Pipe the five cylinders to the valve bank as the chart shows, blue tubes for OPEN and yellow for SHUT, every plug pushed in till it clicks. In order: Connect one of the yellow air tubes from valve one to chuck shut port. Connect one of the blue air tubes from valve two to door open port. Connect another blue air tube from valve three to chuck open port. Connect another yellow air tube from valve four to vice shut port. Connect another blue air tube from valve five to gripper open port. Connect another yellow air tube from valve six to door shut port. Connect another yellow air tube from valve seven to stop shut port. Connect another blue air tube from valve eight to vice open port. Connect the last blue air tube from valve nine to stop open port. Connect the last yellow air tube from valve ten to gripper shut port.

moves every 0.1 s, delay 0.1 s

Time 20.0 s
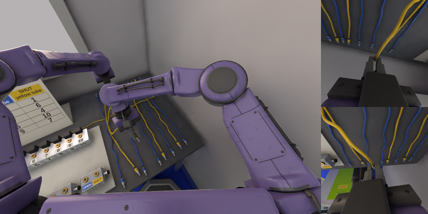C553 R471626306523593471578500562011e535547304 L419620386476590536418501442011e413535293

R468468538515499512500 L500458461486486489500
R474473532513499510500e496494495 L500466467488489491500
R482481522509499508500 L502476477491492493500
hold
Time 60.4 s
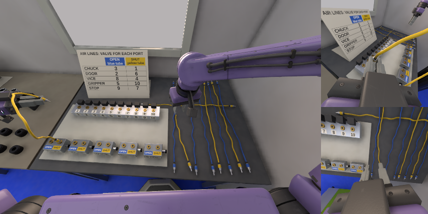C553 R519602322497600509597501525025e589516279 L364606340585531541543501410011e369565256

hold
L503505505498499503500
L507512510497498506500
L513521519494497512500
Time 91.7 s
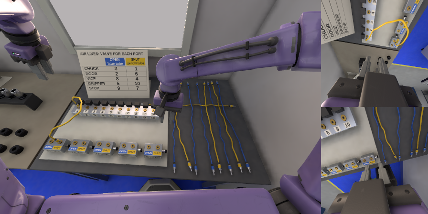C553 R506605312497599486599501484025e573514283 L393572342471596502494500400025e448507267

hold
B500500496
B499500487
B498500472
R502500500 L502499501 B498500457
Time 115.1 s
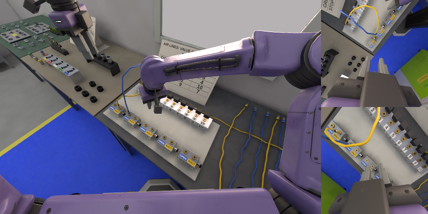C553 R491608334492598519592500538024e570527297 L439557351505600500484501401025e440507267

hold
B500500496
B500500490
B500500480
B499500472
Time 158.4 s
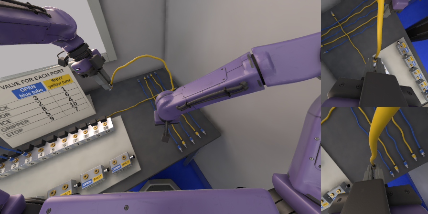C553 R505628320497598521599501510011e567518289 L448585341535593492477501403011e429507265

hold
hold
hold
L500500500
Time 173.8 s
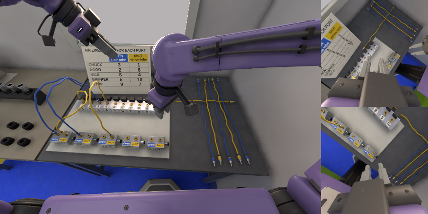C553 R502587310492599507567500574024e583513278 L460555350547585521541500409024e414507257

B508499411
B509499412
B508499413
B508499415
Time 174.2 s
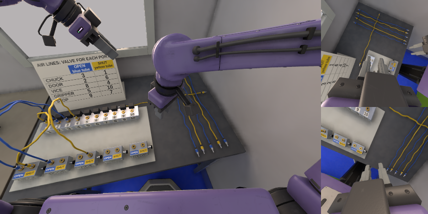C553 R502587310492599507567501574024e585513276 L460555350547586521541500409024e416507260

B507499418
B507499422
B507499426
B507499431
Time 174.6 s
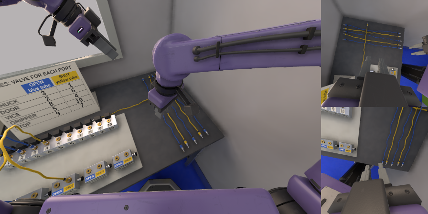C553 R502587310492599507567501574024e583513278 L460555350547586521541500409024e414507257

R499500500 B506499437
L499500500 B505499443
B504499449
B504499455
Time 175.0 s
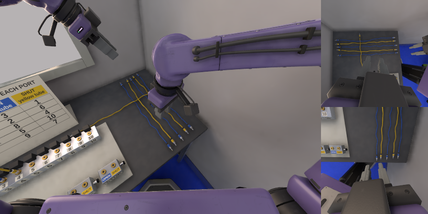C553 R502587310492599507567501574024e582513278 L460555350547586521541500409024e414507257

B503499462
L499500499 B502500470
B502500479
B501500486
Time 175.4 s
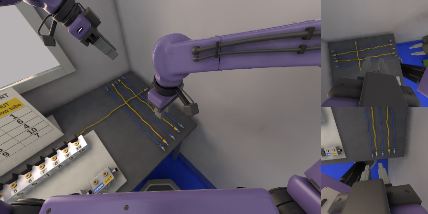C553 R502587310492599507567501574024e583513277 L460555350547586521541500409024e414507258

R498500499 L498499499500499500500
hold
hold
hold
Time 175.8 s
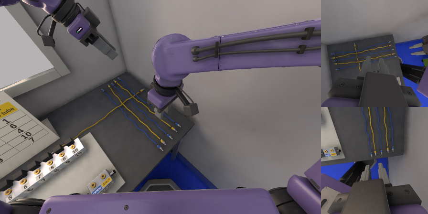C553 R501587310492599507567500574024e582513278 L459555350547586522541500409024e414507256

hold
hold
R502506503498500498500 L499505502499503502500
R504512507495499495500 L498510505498506505500
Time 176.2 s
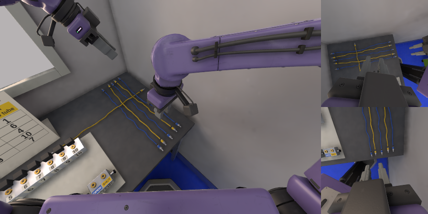C553 R501587310492599507567500574024e582513278 L459555350547586522542500409024e414507256

R507523514492498491500 L497519510497511509500
R509531521489497487500 L496525514496514512500
R512537526487497485500 L495530517495517515500
R513538528486497484500 L495531518496518516500
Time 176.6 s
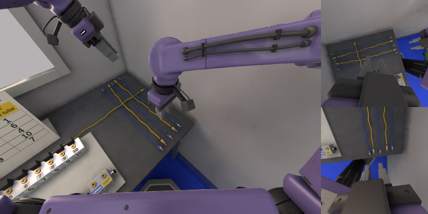C553 R503593313500600500566500575024e577515283 L458560353542590515533501405024e416509263

R514538528486496483500e465526534 L495531518497518516500
R515537527486496483500 L495530517498518516500
R515537526486496483500 L495530517499518517500
R513537526487497483500 L496530518499518517500
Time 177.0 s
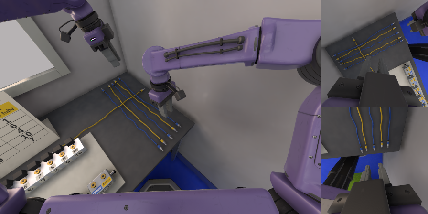C553 R507605322519597484563501578024e566522294 L457570358527596504513500401024e423513274

R512538527487497483500 L495530520500518517500
R512538527487496482500 L495530521501518517500
R513539527488496483500 L494529522503518516500
R513539525488496483500 L495529522503518516500
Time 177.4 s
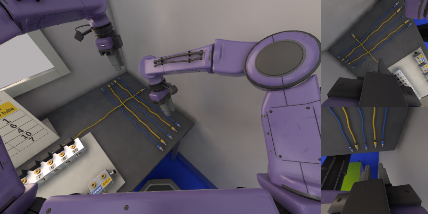C553 R512617331538588470561501580024e552534302 L455579364509600499492500400024e430518283

R512541522490497485500e465557515 L494529522504518516500
R509542519492497487500e470559511 L495529522505518516500
R506545513495498491500 L494529522506518516500
R503546509497498494500 L494529521507518515500
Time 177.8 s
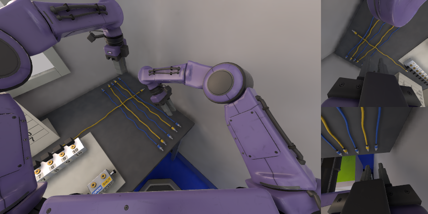C553 R516630339553575461558501582024e540552307 L453589371491600503472500404024e436524290

R502541504 L495524518506515513500
R501532502 L497518514505512510500
R500519501 L499510508504507506500
R500509500 L499505504502504503500
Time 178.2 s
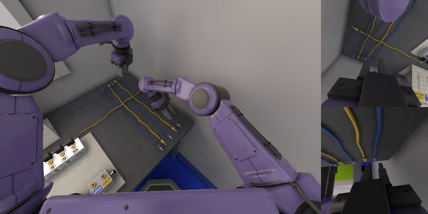C553 R516643341558571460556501583024e535567308 L451598378477597511455500411024e441527293

hold
hold
hold
hold
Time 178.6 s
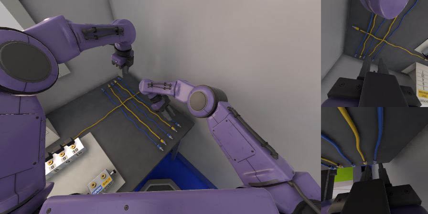C553 R516646341558571460556500583024e534568308 L451599379475596514452500412024e441527293

R504503497500502500500
R509506494500505500500
R516511489500508500500
R521514487500509500500
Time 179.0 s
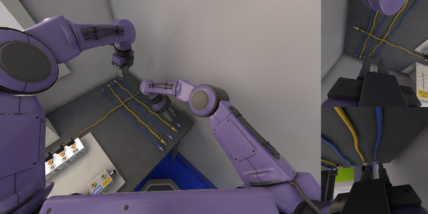C553 R518647340557571459559500581024e535568309 L451599379475596514452500412024e441527293

R521516486500508500500
R518515488
R512513490500503500500
R509510493
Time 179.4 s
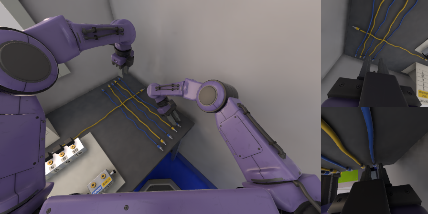C553 R524652336553571454565500576024e541566310 L451599379475596514452500412024e441527293

R505507496
R503505498
hold
L501500500
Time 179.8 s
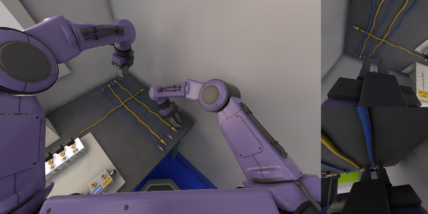C553 R526654335553571454566500576024e543566311 L451599379475596514452500412024e441527293

R501503499500500500476
hold
hold
hold
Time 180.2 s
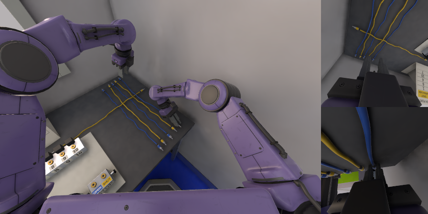C553 R526654335553571454566500576011e543566311 L451599379475596514452500412024e441527293

L500501501
R502498499e505500502 L500505504501502502500
R501491499 L499511508503505504500
R501480496500501501500 L498522513505510508500
R499470492501502501500 L497530517507514510500
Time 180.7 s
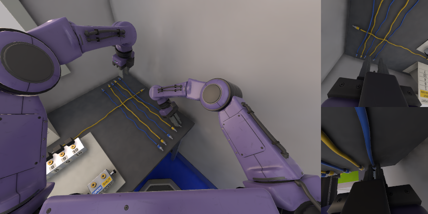C553 R526652334553571454565500576011e544565311 L451601380473595516450500414024e442528293

R496465481502505502500 L496536520509516512500
R493464471503508503500 L496538522510517512500
R492465463504511505500 L497538523511517512500
R492467459505512505500e526454487 L498537523511518512500
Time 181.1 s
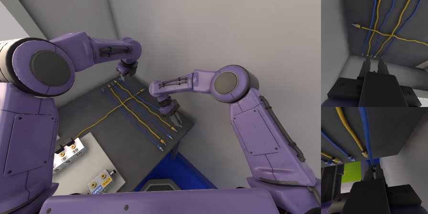C553 R525642328549574454569499572011e548554310 L450612387465589529436500423024e445531296

R491467456505513505500 L499536523512518511500
R491467455505513505500 L498537523512518510500
R491467455505513505500 L498537523513517509500
R492467455505513505500 L498539521512516508500e514524510
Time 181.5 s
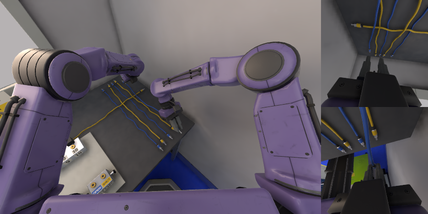C553 R522631314538580453579500562011e556538305 L449624394462580547422500437024e450537298

R493467456506513504500 L500542517510513506500e508527511
R494468457506513504500 L501545512507510504500e500531514
R494473464505511503500 L501541507e498528511
R495479472503509503500 L499532503e497523509
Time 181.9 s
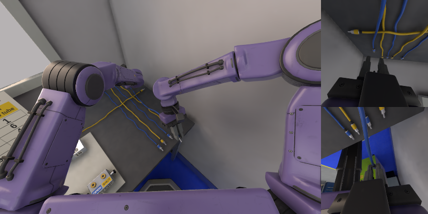C553 R520621300527585454587500550011e564525297 L448638400464572559414500449024e453545302

R496487483 L499519501e499513505
L499510500e500506502
R499498497500501500500 Le500502501
hold
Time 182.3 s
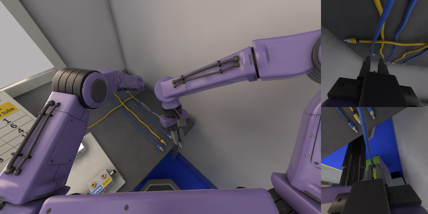C553 R519617295522586454589501545011e568520292 L448644400465571561414500450024e453551304

hold
hold
L498502503500499501497
L497504508500497501500
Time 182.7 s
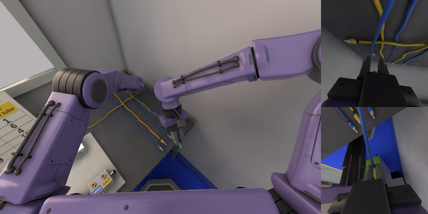C553 R519617295522586454590500545011e568520291 L448645400465571561414500450024e453551304

L494509515500494500500
L491513521500492500500
L489515524501491500500
L488515523501492500500
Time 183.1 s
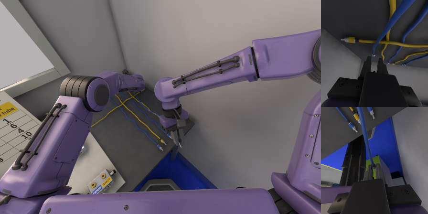C553 R519617295522586454590500545011e567520291 L446647405461571558417500444021e451558306

L489514518501494500500
L491513514
L493511510
L495508507
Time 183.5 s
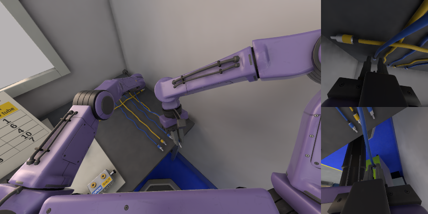C553 R519617295522586454590500545011e568520291 L443652411457571556421500439021e449573308

L497505504500500500500
L499504502
hold
L500502501500500500479
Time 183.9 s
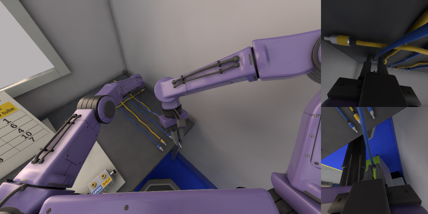C553 R519617295522586454590500545011e567520292 L442654413457571556421500439021e449579308

hold
hold
hold
R499500501 L500498499
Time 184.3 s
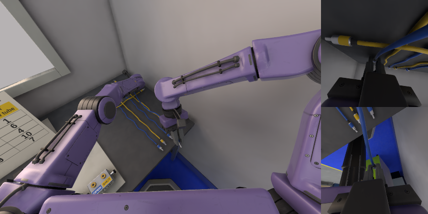C553 R519617295522586454590500545011e567520292 L442654413457571556421500439011e449579308

R497501503 L500491499
R496501505501499500500 L501479497499499499500
R495501507502499501500 L501465493498498499500
R496499506503498502500 L500453484496496497500
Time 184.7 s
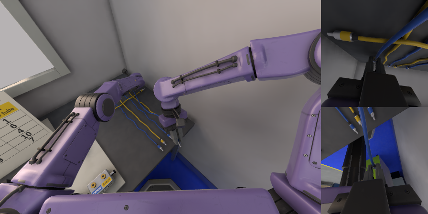C553 R518617295523586454589500545011e567520292 L442652412457571556421500439011e449576308

R498497504503497502500 L498444476494493495500
R500495503504497502500 L497438469492491493500
R500494502504497502500 L497435466490489492500e479438485
R500493501505497502500 L498434465490489491500
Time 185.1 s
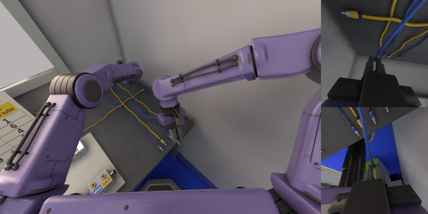C553 R517617297522588458588501547011e567520291 L441636406457575550425501434011e446556306

R501493501504497502500e509497495 L498434467489489490500
R501493501504497502500 L498433467490489490500
R501493501504496502500 L498433466490489489500
R501494501504496503500 L499435465490488489500
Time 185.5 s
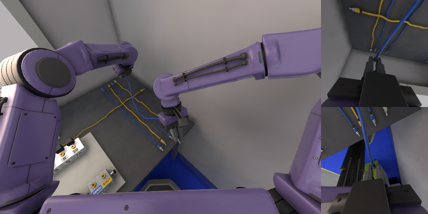C553 R518614298521590463587500550011e569519290 L441614396460584537433501426011e440539300

R501494501505496503500 L499439463490487488500
R501494501505496503500 L499444461490487487500
R501493501505496503500 L499449460490486486500
R501494501505496503500 L499455458490486485500
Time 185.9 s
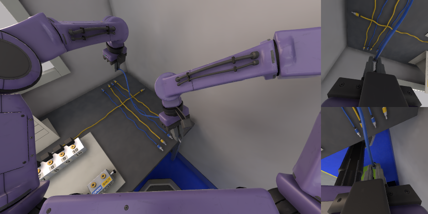C553 R518612298520593469584500554011e572517287 L440592383469593522445501416011e434527293

R500494501505496504500 L499461455490485484500
R500494501505495504500 L498464453490484483500
R500494501506495504500 L498466451491484482500
R500494501506495504500 L498466451492484481500
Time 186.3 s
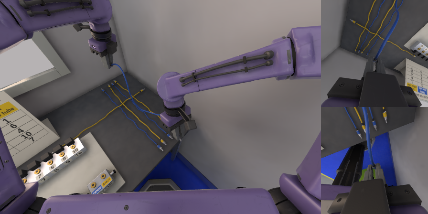C553 R518610298517595475581501558011e575516285 L440579368483598509460501408011e427520284

R501494502506495504500 L498468451493484481500e467485466
R500495502505496504500 L499471456493485482500
R501496502504496503500 L500476464495487485500
R500497501503497502500 L500483475496491489500
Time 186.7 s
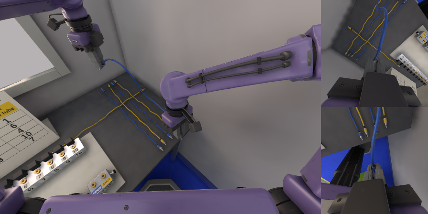C553 R518609299514597482578500563011e578515282 L440569354503600501477501403011e418514273

hold
hold
hold
L500499500
